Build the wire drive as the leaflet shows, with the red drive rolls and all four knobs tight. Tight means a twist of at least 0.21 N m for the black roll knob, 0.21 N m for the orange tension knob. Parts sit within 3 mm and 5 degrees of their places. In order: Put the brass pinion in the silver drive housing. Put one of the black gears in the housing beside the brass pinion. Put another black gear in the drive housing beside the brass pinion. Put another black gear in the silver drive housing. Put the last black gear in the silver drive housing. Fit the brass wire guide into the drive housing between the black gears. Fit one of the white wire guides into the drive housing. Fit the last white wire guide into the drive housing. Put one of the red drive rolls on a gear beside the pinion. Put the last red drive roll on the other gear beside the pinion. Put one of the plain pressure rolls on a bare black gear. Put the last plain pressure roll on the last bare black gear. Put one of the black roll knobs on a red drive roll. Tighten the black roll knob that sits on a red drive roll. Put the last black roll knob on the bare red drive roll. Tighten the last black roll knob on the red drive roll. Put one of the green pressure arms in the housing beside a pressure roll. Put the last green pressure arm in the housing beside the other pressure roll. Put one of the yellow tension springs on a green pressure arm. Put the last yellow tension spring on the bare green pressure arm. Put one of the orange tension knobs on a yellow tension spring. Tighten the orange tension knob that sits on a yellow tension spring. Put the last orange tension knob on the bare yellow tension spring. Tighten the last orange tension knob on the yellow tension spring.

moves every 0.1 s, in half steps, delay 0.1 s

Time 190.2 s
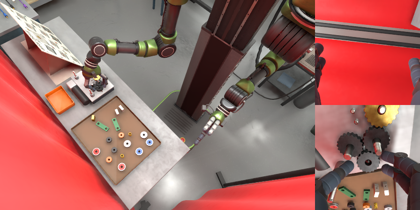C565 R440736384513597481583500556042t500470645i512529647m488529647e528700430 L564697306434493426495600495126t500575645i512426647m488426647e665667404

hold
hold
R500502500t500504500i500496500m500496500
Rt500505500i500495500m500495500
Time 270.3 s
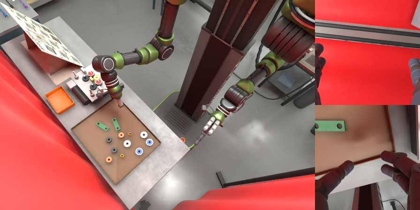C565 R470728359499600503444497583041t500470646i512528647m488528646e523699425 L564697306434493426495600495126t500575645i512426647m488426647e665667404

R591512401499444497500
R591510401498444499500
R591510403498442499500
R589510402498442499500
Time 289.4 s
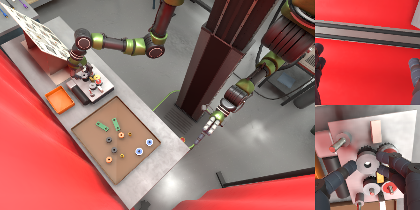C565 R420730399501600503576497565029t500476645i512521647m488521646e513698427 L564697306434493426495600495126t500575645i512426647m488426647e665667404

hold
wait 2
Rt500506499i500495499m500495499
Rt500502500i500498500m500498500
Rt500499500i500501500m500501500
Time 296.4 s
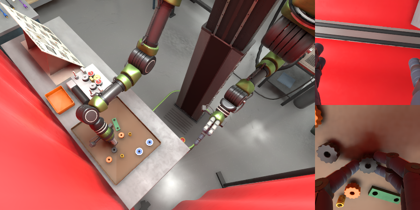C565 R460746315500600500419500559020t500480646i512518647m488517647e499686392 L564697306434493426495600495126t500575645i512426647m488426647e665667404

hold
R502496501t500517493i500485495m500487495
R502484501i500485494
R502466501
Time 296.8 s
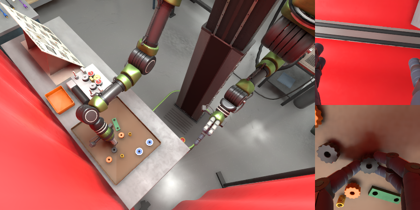C565 R460745315500600500419500559017t500483645i512518647m488517647e499686392 L564697306434493426495600495126t500575645i512426647m488426647e665667404

R500434500t500517493i500484494m500486495
R501408504497498501500
R494390521488484509500
R489392541475468521500t500518492i500483493m500485494
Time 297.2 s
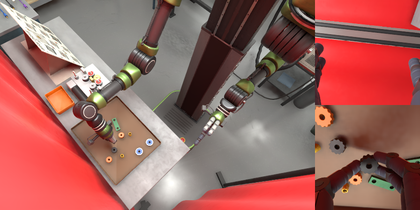C565 R459732315498600498418500557017t500483645i512517647m488517647e499686393 L564697306434493426495600495126t500575645i512426647m488426647e665667404

R486418563458452540500
R483448577447442557500
R481478589449436571500
R475490593461434579500
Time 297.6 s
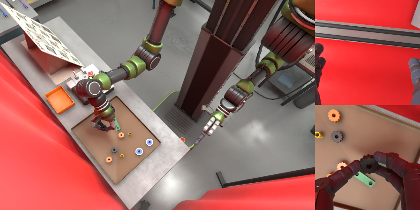C565 R456721326475591467406486531017t500483645i512517647m488517647e509695409 L564697306433493426495600495126t500575645i512426647m488426647e665667404

R469496602484430586500
R465496607508428588500
R465496615530428587500
R462496616546432583500
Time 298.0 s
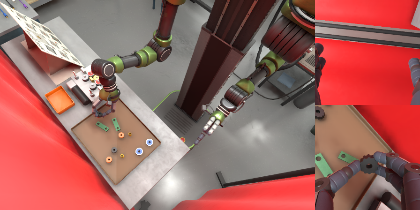C565 R449719343452571448420440493017t500483645i512517647m488517647e523699424 L564697306434493426495600495126t500575645i512426647m488426647e665667404

R461496618562434576500
R459494617573438569500
R458494617583438560500
R456492616588436551500
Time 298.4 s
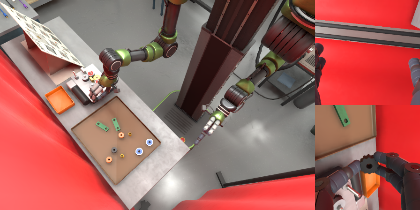C565 R442718364442567453463428442017t500483645i512517647m488517647e530700431 L564697306434493426495600495126t500575645i512426647m488426647e665667404

R456492614593434536500
R456492614594432522500
R456492610593428506500
R455492607589426490500
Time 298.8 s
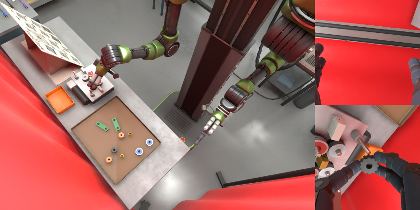C565 R435717383447579469506467406017t500483645i512517647m488517647e530700431 L564697306434493426495600495126t500575645i512426647m488426647e665667404

R457492595579426465500
R459494583567432444500
R462506576553434436500
R464522570539438440500
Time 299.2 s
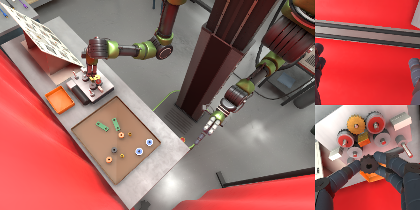C565 R429717399480598490543500410017t500483645i512517647m488517647e517699424 L564697306434493426495600495126t500575645i512426647m488426647e665667404

R475540552524452458500
R486544533511472476500
R497534514
R502516505501496498500
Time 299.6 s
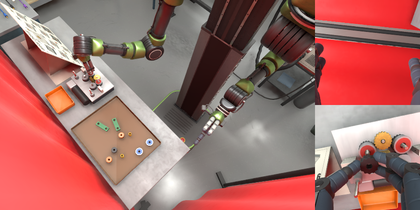C565 R426724407502600498562497421017t500483645i512517647m488517647e511698423 L564697306434493426495600495126t500575645i512426647m488426647e665667404

hold
hold
hold
hold
hold
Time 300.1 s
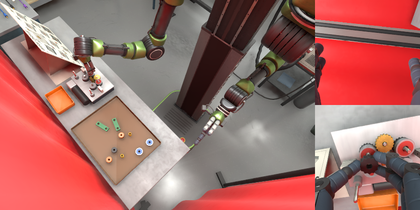C565 R426725407502600498562498422017t500483645i512517647m488517647e512698424 L564697306434493426495600495126t500575645i512426647m488426647e665667404

L502498501
Rt500517493m500484493 L502494501
Re504490501 L502488501e500488500
Re506482502 L502482501e500480500
R500500500e509474503 L502474501e500472500
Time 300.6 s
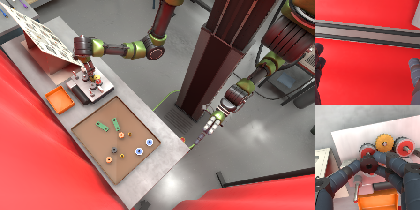C565 R426725407502600498562498422017t500483645i512517647m488516646e512696424 L564696306434493426495600495126t500575645i512426647m488426647e665665404

Re511470504 L502470501e500468500
Re511466504 L502464501e500464500
R502500501e513460505 L500458500e500458500
Re513456505 L500454500e500454500
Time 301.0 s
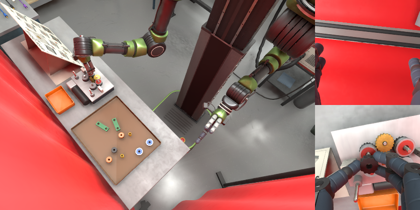C565 R426725407502600498562498422017t500483645i512517647m488516646e513691424 L564690306434493426495600495126t500575645i512426647m488426647e665659404

Re513452505 L500450500e500450500
Re511450504 L502448501e500448500
Re509450503 L502448501e500448500
Re509450503 L502446501e500448500
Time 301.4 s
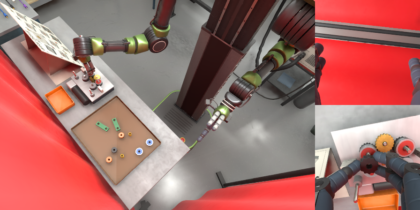C565 R426725407502600498562498422017t500483645i512517647m488516646e515682425 L564681306433493426495600495126t500575645i512426647m488426647e665650404

Re508450503 L502446501e500448500
Re508450503 L502446501e500448500
Re506450502 L502448501e500448500
Re504450501 L502450501e500450500
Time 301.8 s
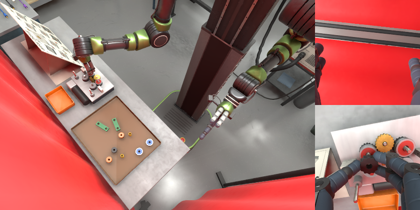C565 R426725407502600498562498422017t500483645i512517647m488516646e516673425 L564672306434493426495600495126t500575645i512426647m488426647e665641404

R502498501e502450501 L502454501e498452499
Re502456501 L502460501e498458499
Re502462501 L502466501e498464499
Re500470500 L500472500e498472499
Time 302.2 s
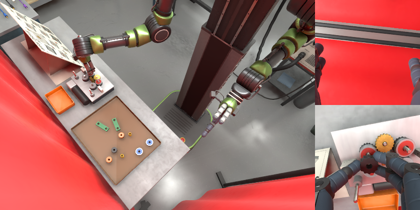C565 R426725407502600498562498422017t500483645i512517647m488516646e516666425 L564664306434493426495600495126t500575645i512426647m488426647e665634404

L500478500e500478500
R500496500 L502484501e500486500
L502490501e500492500
hold
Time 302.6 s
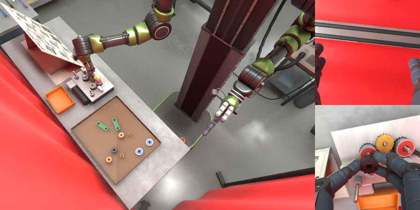C565 R426725407502600498562498422017t500483645i512517647m488516646e516663425 L564661306433493426495600495126t500575645i512426647m488426647e665631404

hold
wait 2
B500501500
R497498503 B500502500
R494498506 B499504500
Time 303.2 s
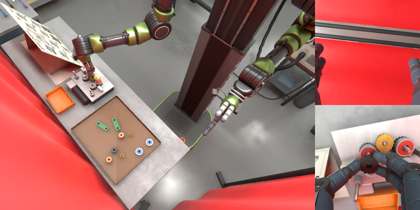C565 R426725406502600498562498422017t500483645i512517647m488516646e516662425 L564661306434493426495600495126t500575645i512426647m488426647e666631404

R488498509 B498506500
R486498510 B498509500
R483496511 B498511500
R481496512 B498512500
